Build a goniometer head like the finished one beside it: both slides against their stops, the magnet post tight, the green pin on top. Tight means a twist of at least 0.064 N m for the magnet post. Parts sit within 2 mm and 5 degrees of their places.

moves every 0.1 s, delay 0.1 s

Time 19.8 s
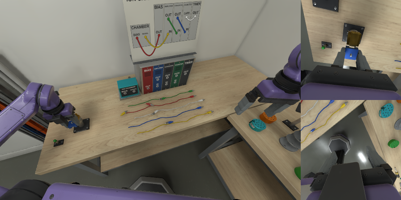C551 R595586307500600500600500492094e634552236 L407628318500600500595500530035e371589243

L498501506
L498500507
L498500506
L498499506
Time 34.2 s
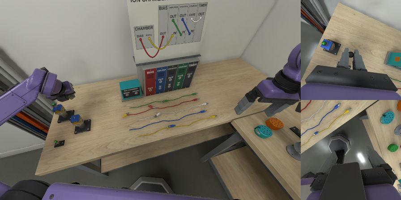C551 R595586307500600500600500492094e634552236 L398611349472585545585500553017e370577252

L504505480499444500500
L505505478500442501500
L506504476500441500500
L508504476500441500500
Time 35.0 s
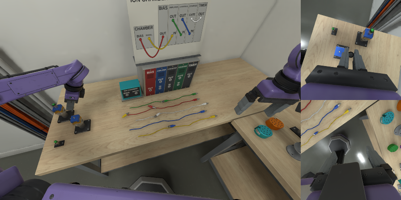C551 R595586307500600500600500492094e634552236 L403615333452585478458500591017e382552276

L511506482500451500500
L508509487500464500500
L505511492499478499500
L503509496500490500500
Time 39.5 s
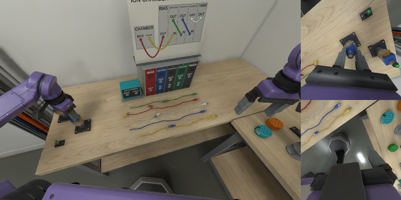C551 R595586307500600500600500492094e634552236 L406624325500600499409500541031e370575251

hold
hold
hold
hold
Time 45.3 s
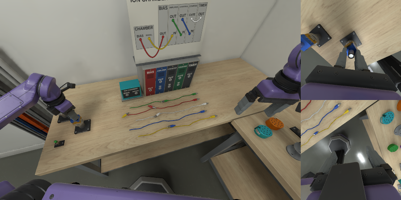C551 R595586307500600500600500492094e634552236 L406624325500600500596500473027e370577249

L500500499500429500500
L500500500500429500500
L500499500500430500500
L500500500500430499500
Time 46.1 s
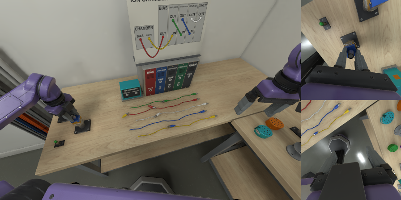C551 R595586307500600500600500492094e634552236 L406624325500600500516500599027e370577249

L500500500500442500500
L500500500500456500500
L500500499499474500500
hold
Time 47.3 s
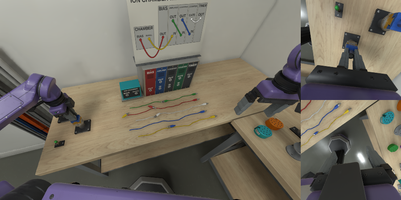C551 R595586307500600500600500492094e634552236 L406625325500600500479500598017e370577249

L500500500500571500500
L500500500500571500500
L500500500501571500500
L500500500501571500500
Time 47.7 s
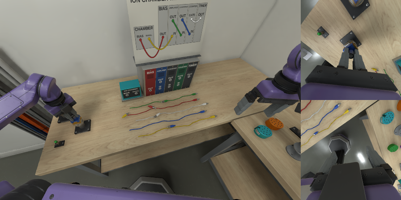C551 R595586307500600500600500492094e634552236 L406625325500600500572500570017e370577249

L500500500501571500500
L500500500500571500500
L500500500500571500500
L500500500500571500500
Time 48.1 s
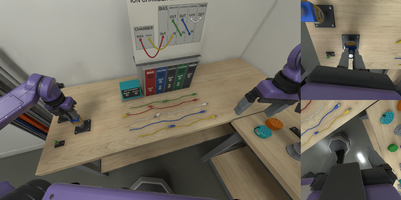C551 R595586307500600500600500492094e634552236 L406625325500600500600500498017e370577249

L500500500501571500500
L500500500501571500500
L499500500501570500500
L499500500500570500500
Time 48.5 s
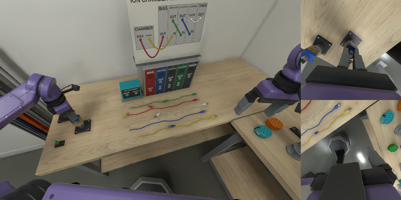C551 R595586307500600500600500492094e634552236 L406625325500600500561500421017e370577249

L499500500500571500500
L499500500500571500500
L499500500501571500500
L499500500501569500500
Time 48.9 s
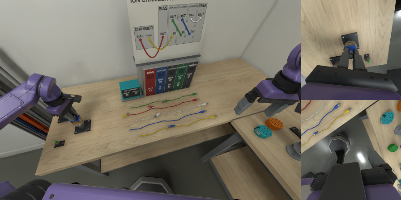C551 R594586307500600500600500492094e634552236 L406625325500600500477500403017e370576249

L499500500501559500500
L499500500500544501500
L500500501500526501500
hold
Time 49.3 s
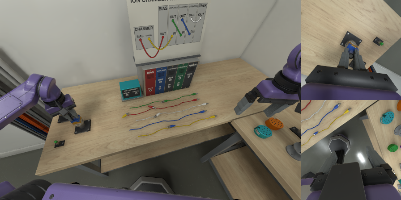C551 R594586307500600500600500492094e634552236 L406625325500600500416500446017e370577249

hold
hold
L499500500500487500510
L499500500500473500500
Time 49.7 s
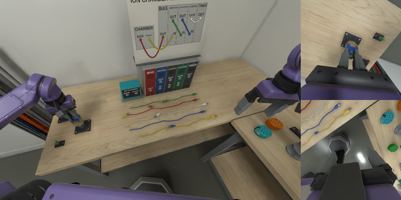C551 R595586307500600500600500492094e634552236 L406625325500600500411500454017e370576250

L500500500500454500500
L500500500500441500500
L501500500500432500500
L500500500500429500500
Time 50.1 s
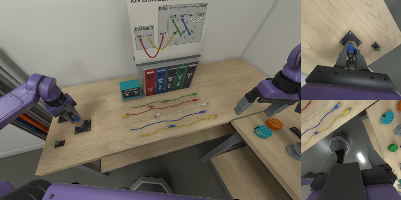C551 R595586307500600500600500492094e634552236 L406625325500600500452500412027e370576249

L500500500500429500500
L500500500500429500500
L500500500500429500500
L500500500500429500500
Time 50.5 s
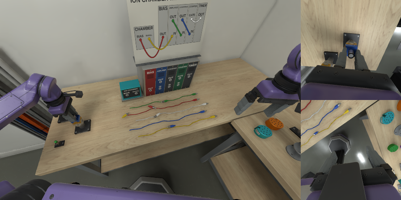C551 R595586307500600500600500492094e634552236 L406625325500600500529500404027e370577250

L500500500500429500500
L500500500500429500500
L500500500500429500500
L500500500500430500500
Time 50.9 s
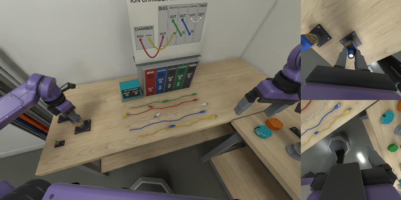C551 R595586307500600500600500492094e634552236 L406625325500600500596500474027e370577249

L500499500500430500500
L500500499500429500500
L500500500500429500500
L500500500500429500500
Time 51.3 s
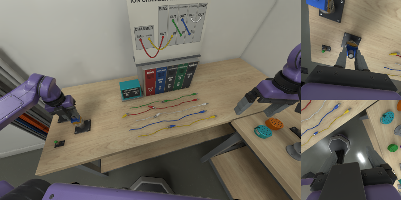C551 R595586307500600500600500492094e634552236 L406625325500600500581500559027e370578249

L500500500500429500500
L500500500499429500500
L500500500500429500500
L500500500500431500500
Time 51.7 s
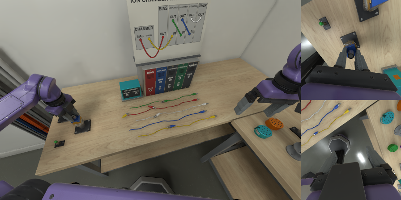C551 R595586307500600500600500492094e634552236 L406625325500600500516500599027e370578249

L501500500500442500500
L500499500500456499500
L500500500499474499500
hold
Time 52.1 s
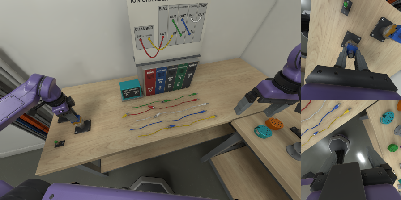C551 R595586307500600500600500492094e634552236 L406625325500600500444500583027e370578249

hold
hold
L500500500501513501473
L500500500501527501500
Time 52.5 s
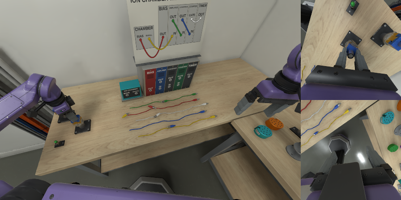C551 R595586307500600500600500492094e634552236 L406625325500600500436500577026e370578249

L500500500501546501500
L500500500500560500500
L500500500500568500500
L500500500500570500500
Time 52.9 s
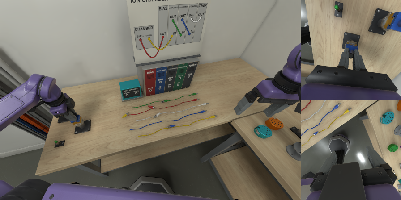C551 R595586307500600500600500492094e634552236 L406625325500600500490500600017e370578249

L500500500500571501500
L500500500500571501500
L500500500500571500500
L500500500500571500500
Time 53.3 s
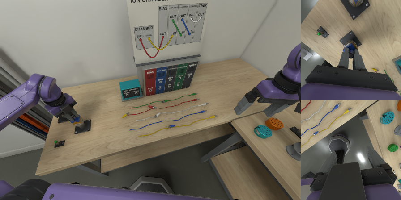C551 R595586307500600500600500492094e634552236 L406625325500600500572500570017e370577250

L500500500501571500500
L500500500501571500500
L500500500500571500500
L500500500500571500500
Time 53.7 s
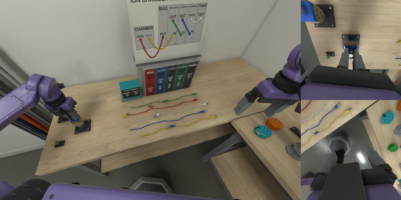C551 R595586307500600500600500492094e634552236 L406625325500600500600500499017e370577249

L500500500500571500500
L500500500501571500500
L500500500500571500500
L500500500500571500500
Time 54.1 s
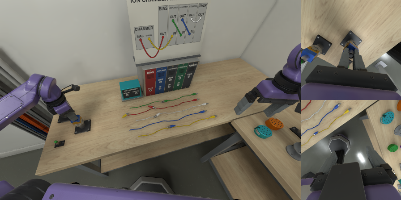C551 R595586307500600500600500492094e634552236 L406625325500600500561500421017e370577249

L500500500500570500500
L500500500500570500500
L500500500500571500500
L500500500500569500500
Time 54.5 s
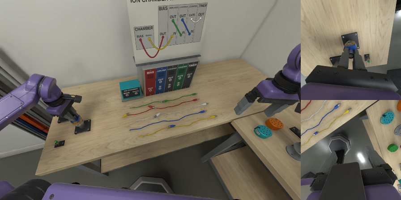C551 R595586307500600500600500492094e634552236 L406625325500600500477500403017e370577249

L500500500500559500500
L500500500500544500500
L500500500500526500500
hold
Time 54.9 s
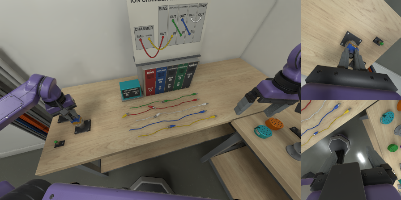C551 R595586307500600500600500492094e634552236 L406625325500600500416500445017e370577249

hold
hold
L500500500500488500510
L500500500500473500500
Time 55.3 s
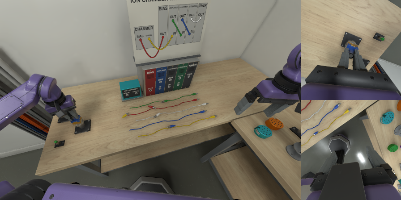C551 R595586307500600500600500492094e634552236 L406625325500600500411500454017e370577249

L500500500500454500500
L500500500500440500500
L500500500500432500500
L500500500500430499500
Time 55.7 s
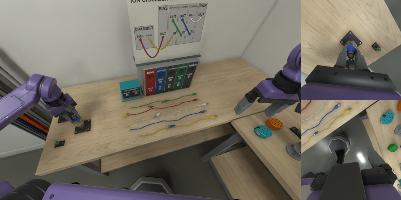C551 R595586307500600500600500492094e634552236 L406625325500600500453500412027e370577249

L500500500500429499500
L500499500500429500500
L500500500500429500500
L500500500500429500500
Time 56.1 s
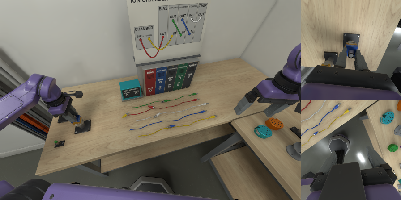C551 R595586307500600500600500492094e634552236 L406625325500600500539500408027e370577250

L500500500500429500500
L500500500500429500500
L500500500500429500500
L500500500500429500500
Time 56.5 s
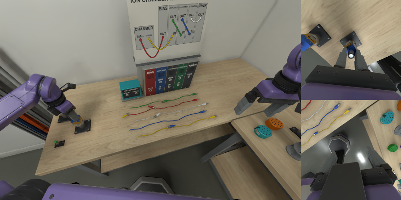C551 R595586307500600500600500492094e634552236 L406625325500600500596500474027e370578249

L500500500500429500500
L500500500500430500500
L500499500500430500500
L500500499500429500500
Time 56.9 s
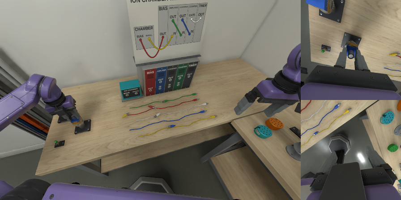C551 R595586307500600500600500492094e634552236 L406625325500600500587500549027e370578249

L500500499500429500500e499498500
L500500500500429500500
L500500500500429499500
L500500501500431499500
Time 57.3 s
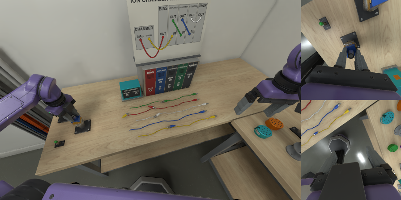C551 R595586307500600500600500492094e634552236 L406625325500600500505500600027e370578249

L500500500500442500500
L500500500499456500500
L500500500500474500500
hold
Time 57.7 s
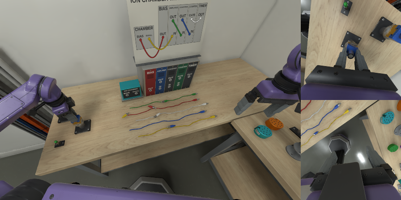C551 R595586307500600500600500492094e634552236 L406625325500600500444499583027e370578249

hold
hold
L500500500499513500473
L500500500499527500500
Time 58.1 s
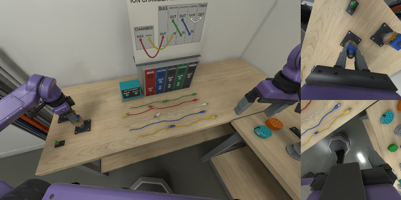C551 R595586307500600500600500492094e634552236 L406625325500600501436499576027e370578249

L500500500500546500500
L500500500500559500500
L500500500500568500500
L500500500500571500500
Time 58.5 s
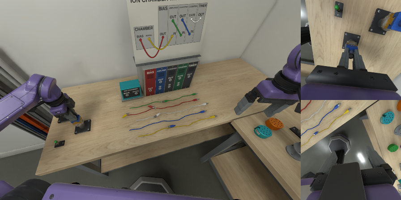C551 R595586307500600500600500492094e634552236 L406625325500600500479500598017e370578249

L500500500501571500500
L500500500501571500500
L500500500501571500500
L500500500500571500500
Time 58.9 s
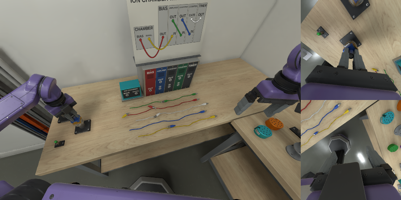C551 R595586307500600500600500492094e634552236 L406625325500600500563500577017e370578249

L500500500500571500500
L500500500500571500500
L500500500501571500500
L500500500501571500500
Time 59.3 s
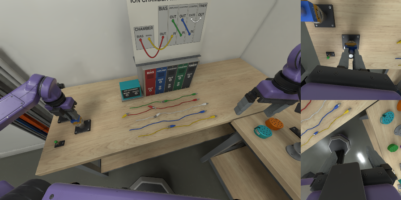C551 R595586307500600500600500492094e634552236 L406626325500600500600500499017e370577249

L500500500501571500500
L500500500500571500500
L500500500500571500500
L500500500500570500500
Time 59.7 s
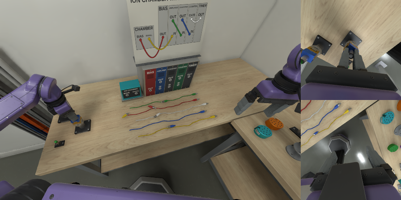C551 R595586307500600500600500492094e634552236 L406626325500600500552500414017e370577249

L500500500500570500500
L499500500501571500500
L499500500500572500500
L500500500500570500500
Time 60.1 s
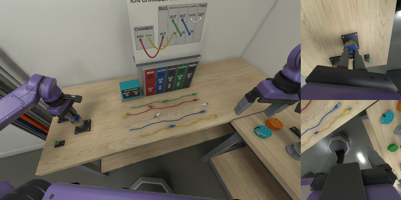C551 R595586307500600500600500492094e634552236 L406626325500600500477500403018e370577249

L500500500500559500500
L500500500500545500500
L500500500500526500500
hold
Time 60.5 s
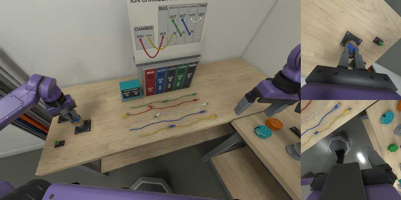C551 R595586307500600500600500492094e634552236 L406626325500600500416500445017e370577249

hold
hold
L499500500500497500500
L499500501500494500500
